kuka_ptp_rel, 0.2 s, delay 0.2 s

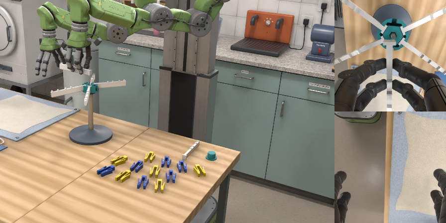R joints 46 -23 74 63 120 148 69, 346 -474 166, 0 1 -100, 100 7 0, 126, tips 18 -74 147, 18 74 147, -18 74 147, -18 -74 147. L joints -38 33 54 21 52 -133 -87, 529 -170 266, 1 -7 -100, 100 9 0, 2, tips 18 8 147, 18 -11 147, -18 -10 146, -18 9 146. Torso joints 843. Base. Camera 1740 827 741, -83 -42 -38, -47 88 5

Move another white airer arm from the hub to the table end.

R: PTP_REL {A1 0.10, A2 0.31, A3 -0.07, A4 -0.44, A5 0.29, A6 -0.32, A7 0.17}
L: PTP_REL {A1 3.32, A2 -10.09, A3 10.39, A4 1.44, A5 1.87, A6 -3.34, A7 7.11}
L: GRIP(0.0)
L: SET_index({index_x 0.0, index_y -1.0, index_z 0.5})
L: SET_middle({middle_x 0.0, middle_y -1.6, middle_z 1.1})
L: SET_ring({ring_x 0.0, ring_y 1.1, ring_z 0.6})
